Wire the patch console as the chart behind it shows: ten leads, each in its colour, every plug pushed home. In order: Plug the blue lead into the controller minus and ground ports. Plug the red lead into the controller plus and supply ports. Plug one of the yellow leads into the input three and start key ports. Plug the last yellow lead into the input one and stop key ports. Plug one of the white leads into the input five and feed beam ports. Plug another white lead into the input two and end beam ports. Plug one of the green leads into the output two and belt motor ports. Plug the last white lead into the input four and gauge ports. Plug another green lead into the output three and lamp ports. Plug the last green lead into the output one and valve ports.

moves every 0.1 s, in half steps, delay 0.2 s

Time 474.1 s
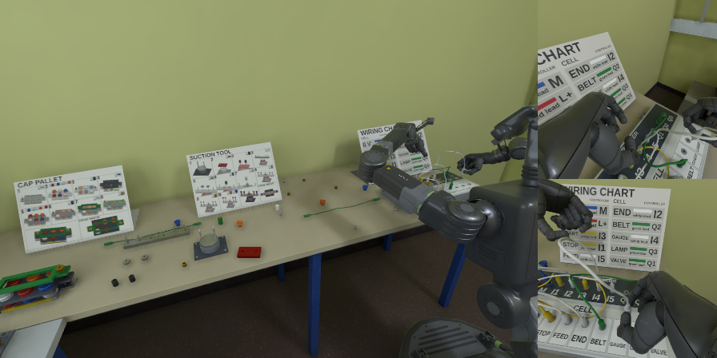C528 R721651527444583496489496599002t518533607i519556608m507545562r490543556l478542551e817624461 L685629543557580484472501404011t517472607i517434608m507456574r490459566l478461560e595610475

R496528496 L491486398498462492500e448448440
R498526498 L491490400498464492500
R500522498 L491492414498470494500
R500518500 L494494434498476496500
R500510500500500498500 L496498464498486498500
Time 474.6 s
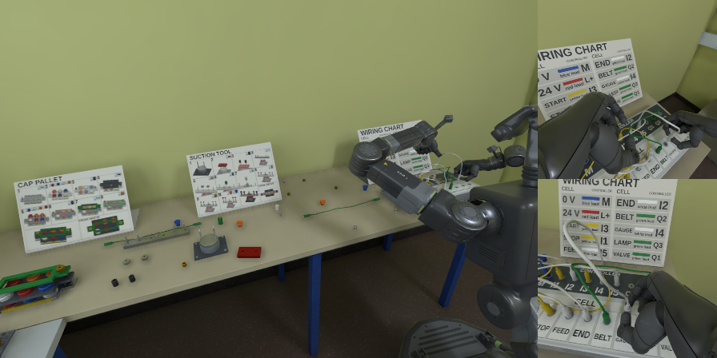C528 R719659526444583496488496599002t518533607i519556608m507545562r490543556l478542551e817626463 L683622520564577503503501400011t517472607i517434608m507456574r490459566l478461560e582596461

hold
hold
hold
R498500494t500504498i502493495
R498502494t500505498i502492495
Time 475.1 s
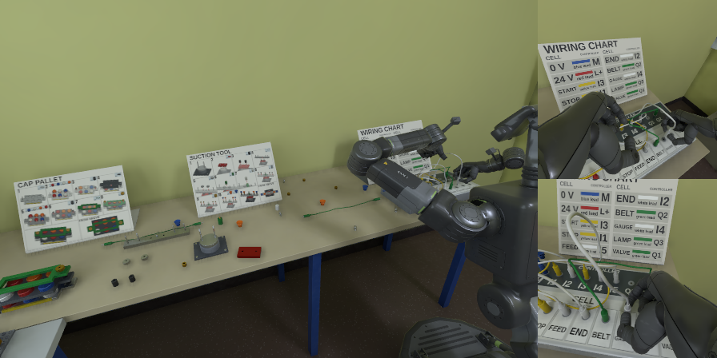C528 R719661527444583496488497599002t518533607i519556608m507545562r490543556l478542551e817626463 L682622514564576508511500401011t517472607i517434608m507456574r490459566l478461560e580593457

R498504496
R498504498i501492495
R498506498
R500504498
R500504498
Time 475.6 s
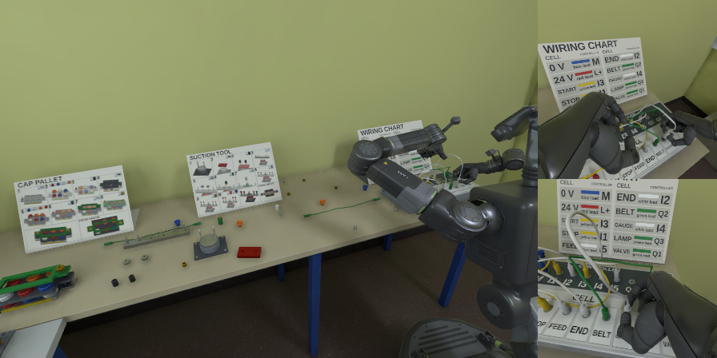C528 R719662526444583496488497599002t518533607i519556608m507545562r490543556l478542551e817626463 L682622514564576507511500401011t517472607i517434608m507456574r490459566l478461560e580593458

R500504498
hold
R498498498
hold
hold
